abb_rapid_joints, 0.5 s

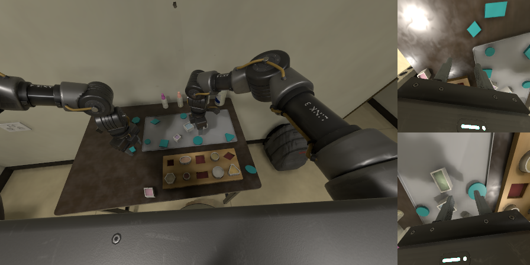R joints 87 -4 -118 66 -63 8 58, 559 -26 69, 0 0 -100, -97 -25 1, 47. L joints 93 39 -117 117 -66 -9 51, 439 272 111, 0 0 -100, 91 -41 0, 52. Torso joints 755. Base. Camera 121 -4 688, 56 -3 -83, -5 -100 0
T_ROB_R: MoveAbsJ [86.8,-4.1,-118.2,65.7,-63.2,8.4,58.0], vmax, fine, tool0;
T_ROB_R: g_MoveTo 47.0;
T_ROB_L: MoveAbsJ [93.1,39.1,-117.1,117.2,-66.2,-9.3,51.3], vmax, fine, tool0;
T_ROB_L: g_MoveTo 51.9;
Set_torso [754.6];
Set_base [0.0,0.0,0.0];

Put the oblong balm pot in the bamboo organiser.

T_ROB_R: MoveAbsJ [84.6,-7.4,-124.7,47.7,-60.0,17.8,42.1], vmax, fine, tool0;
T_ROB_L: MoveAbsJ [93.1,39.1,-117.0,117.2,-66.2,-9.3,51.4], vmax, fine, tool0;
